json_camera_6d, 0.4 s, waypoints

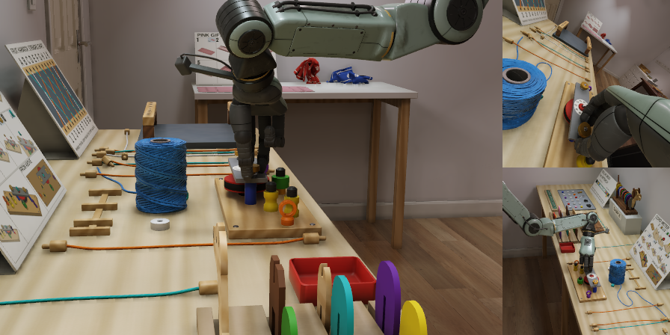R 0 -3 1128, -1 98 22, 25 -21 95, 35, tips 19 29 149, 31 83 150, 8 83 150, -14 49 79. Camera 318, 1 -98 -21
{"arm": {"position": [0.000, -0.003, 1.128], "rotation": [-0.969, -0.060, 0.239, 0.246, -0.208, 0.947], "gripper": 0.035, "thumb": [0.019, 0.029, 0.149], "index": [0.031, 0.083, 0.150], "middle": [0.008, 0.083, 0.150], "ring": [-0.014, 0.049, 0.079]}}

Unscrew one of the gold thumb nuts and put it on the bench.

{"arm": {"position": [0.000, -0.002, 1.128], "rotation": [-0.970, -0.057, 0.237, 0.244, -0.206, 0.948], "gripper": 0.021, "thumb": [0.019, 0.034, 0.149], "index": [0.030, 0.073, 0.150], "middle": [0.008, 0.073, 0.150], "ring": [-0.014, 0.049, 0.080]}}
